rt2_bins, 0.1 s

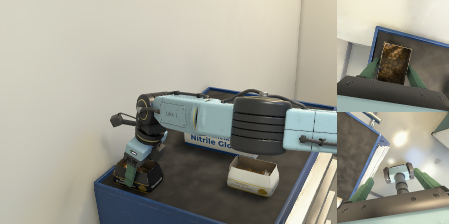R 455 15 155, 0 0 -100, 0 -100 0, 110. L 407 723 27, 25 24 -94, 71 -71 1, 72. Camera -482 836 622, 88 -20 -43, -25 -97 -6

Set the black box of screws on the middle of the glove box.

0 128 128 128 128 128 128 0 128 128 134 128 128 128 102
